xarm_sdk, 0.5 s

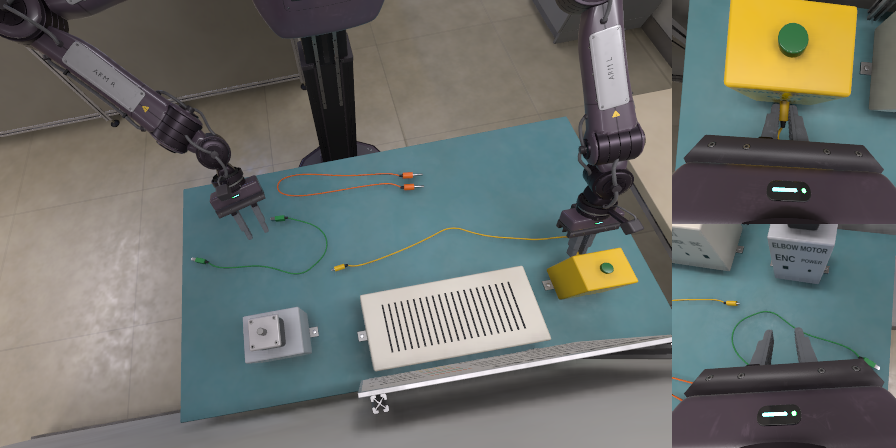R 466 -253 148, 60 16 -79, 26 -97 0, 30. L 637 495 60, 48 0 -87, 0 -100 0, 13. Base. Camera 787 -50 873, -38 -2 -92, 17 98 -9
right.set_servo_cartesian([465.6, -252.6, 148.0, 179.7, -38.1, 15.2])
right.set_gripper_position(233)
left.set_servo_cartesian([636.9, 495.3, 60.0, -179.8, -29.0, -0.1])
left.set_gripper_position(97)
base.move(0.0, 0.0, 0.0)

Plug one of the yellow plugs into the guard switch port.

right.set_servo_cartesian([468.1, -252.4, 146.9, 179.8, -38.0, 15.1])
left.set_servo_cartesian([636.2, 496.0, 58.8, -179.7, -29.3, -0.1])
left.set_gripper_position(3)
base.move(0.4, 0.0, -0.1)
